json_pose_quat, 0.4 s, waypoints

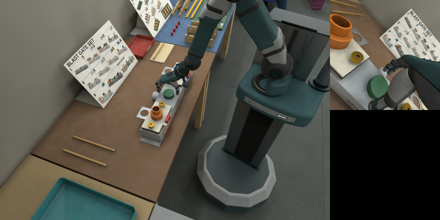R 207 -418 921, -3 -1 -100, 34 -94 0, 81, tips 15 0 124, 24 95 125, 7 96 125. Base. Camera 865 100 1801, -48 -40 -78, -60 80 -4
{"arm": {"position": [0.207, -0.418, 0.921], "rotation": [0.003, 0.985, 0.174, -0.015], "gripper": 0.081, "thumb": [0.015, 0.000, 0.124], "index": [0.024, 0.095, 0.125], "middle": [0.007, 0.096, 0.125]}, "base": [0.000, 0.000, 0.000]}

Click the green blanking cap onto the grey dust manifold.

{"arm": {"position": [0.197, -0.391, 1.011], "rotation": [0.002, 0.985, 0.174, -0.015], "gripper": 0.095, "thumb": [0.015, -0.009, 0.124], "index": [0.024, 0.102, 0.126], "middle": [0.007, 0.102, 0.126]}}
